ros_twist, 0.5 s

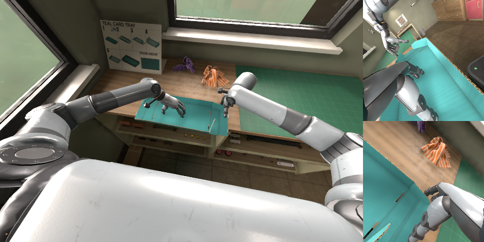R 552 -161 854, -37 -1 -93, 93 0 -37, 70, tips 17 -13 122, 29 105 124, 6 44 75, -13 40 67. L 500 129 816, -1 -3 -100, -5 100 -3, 96, tips 17 11 121, 29 -106 123, 6 -107 124, -18 -107 121. Base. Head 10 60. Camera 111 10 1422, 49 9 -86, 17 -98 0

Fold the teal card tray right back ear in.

right_twist: {linear: {x: -0.071, y: 0.032, z: 0.015}, angular: {x: 0.00, y: 0.00, z: 0.00}}
right_gripper: {position: 0.071}
right_thumb: {thumb_x: 0.000, thumb_y: 0.000, thumb_z: 0.000}
right_index: {index_x: 0.000, index_y: 0.000, index_z: 0.000}
right_middle: {middle_x: 0.000, middle_y: 0.000, middle_z: 0.000}
right_ring: {ring_x: 0.000, ring_y: 0.000, ring_z: 0.000}
left_twist: {linear: {x: 0.000, y: 0.000, z: 0.000}, angular: {x: 0.00, y: 0.00, z: 0.00}}
left_gripper: {position: 0.086}
left_thumb: {thumb_x: 0.000, thumb_y: 0.000, thumb_z: 0.000}
left_index: {index_x: 0.000, index_y: 0.000, index_z: 0.000}
left_middle: {middle_x: 0.000, middle_y: -0.002, middle_z: 0.002}
left_ring: {ring_x: 0.000, ring_y: 0.000, ring_z: 0.000}
cmd_vel: {linear: {x: 0.000, y: 0.000}, angular: {z: 0.000}}
head: {pan: 0.00, tilt: 0.00}
